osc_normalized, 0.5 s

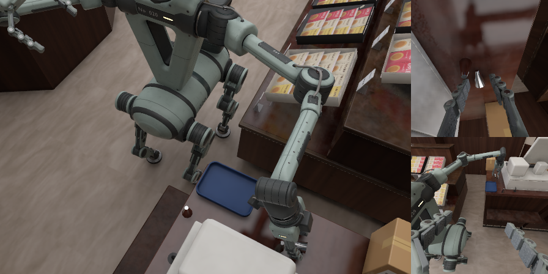R 415 -76 1103, -7 81 -59, 98 -4 -17, 116. L 542 651 852, -4 40 -91, -100 -10 0, 49. Camera 811 544 1623, -47 -25 -85, -46 89 0

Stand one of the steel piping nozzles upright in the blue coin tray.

[0.000, 0.000, 0.000, 0.000, 0.000, 0.000, -1.00, 0.000, 0.000, -0.037, 0.000, 0.000, 0.000, 0.85]
